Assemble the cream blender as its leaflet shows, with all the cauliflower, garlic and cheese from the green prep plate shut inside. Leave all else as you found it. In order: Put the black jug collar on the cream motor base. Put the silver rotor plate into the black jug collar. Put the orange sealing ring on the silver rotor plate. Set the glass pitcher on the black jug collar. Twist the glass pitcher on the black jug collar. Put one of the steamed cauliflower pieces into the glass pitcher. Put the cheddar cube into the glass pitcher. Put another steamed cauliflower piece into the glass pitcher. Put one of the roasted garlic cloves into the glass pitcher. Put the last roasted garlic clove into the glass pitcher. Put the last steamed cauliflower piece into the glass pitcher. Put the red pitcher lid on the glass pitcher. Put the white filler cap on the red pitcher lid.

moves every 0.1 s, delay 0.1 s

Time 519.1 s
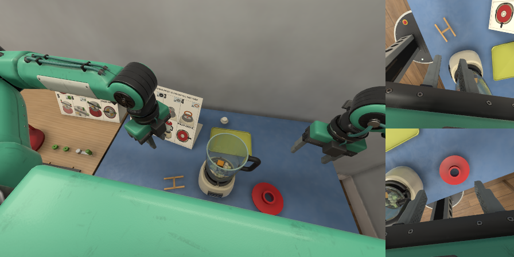C554 R594619303500600500592500460080e661564240 L472604313502600500559499580028e380553332 E512554

R499549484
R495550484e500510494
R492551483e499511499
R491550482
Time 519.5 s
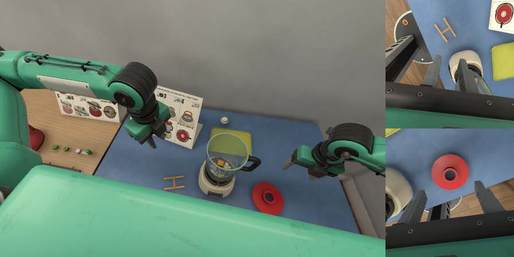C554 R592641296500600500592500460080e661568236 L472603313502600500559499580028e380553332 E512554

R491549482
R490550484
R490551486
R492546489
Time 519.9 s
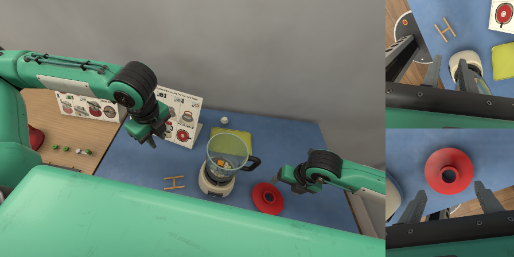C554 R589660291500600500592500460080e659577238 L472603313502600500559499580028e380553332 E512554

R495540492
R497532495
R498527496
R498520497
